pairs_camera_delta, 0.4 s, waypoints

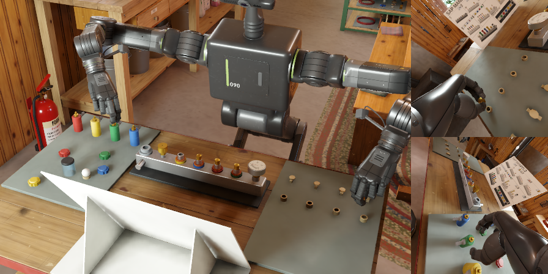R -290 -68 1536, 0 83 55, 46 49 -74, 43, tips 15 18 124, 24 75 125, 6 75 125, -10 40 66, -22 39 59. L 392 149 1242, 0 83 55, 70 -39 59, 6, tips 15 -37 124, 24 -58 125, 6 -59 126, -10 -41 59, -21 -41 53. Base. Camera 896, 0 -83 -56

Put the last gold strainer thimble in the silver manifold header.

R: position x=-1 y=+0 z=+0 rotation rx=-0.1 ry=+0.0 rz=+0.0 thumb thumb_x=+0 thumb_y=-1 thumb_z=+0 index index_x=+0 index_y=+0 index_z=+0 middle middle_x=+0 middle_y=+0 middle_z=+0 little little_x=+0 little_y=+0 little_z=+0 | L: position x=-85 y=-56 z=+5 rotation rx=+0.1 ry=+0.1 rz=-0.2 grip=-6 thumb thumb_x=+1 thumb_y=-15 thumb_z=-5 index index_x=-1 index_y=+6 index_z=-2 middle middle_x=-1 middle_y=+10 middle_z=-4 ring ring_x=-1 ring_y=-1 ring_z=-3 little little_x=+0 little_y=-1 little_z=-3 | base forward=+0 left=+0 turn_left=+0.0
